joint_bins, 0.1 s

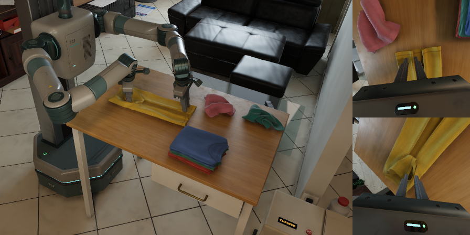R joints 87 38 -79 120 -73 82 -129, 462 -68 822, -19 33 -93, 47 -79 -38, 22. L joints 94 4 -91 61 -97 100 -121, 731 26 805, 8 23 -97, 6 -97 -23, 22. Torso joints 501. Base. Camera 1189 -1152 1728, -31 72 -62, 89 45 7

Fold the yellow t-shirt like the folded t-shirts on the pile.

130 131 128 129 130 127 134 52 128 132 131 135 130 127 136 51 129 128 128 128
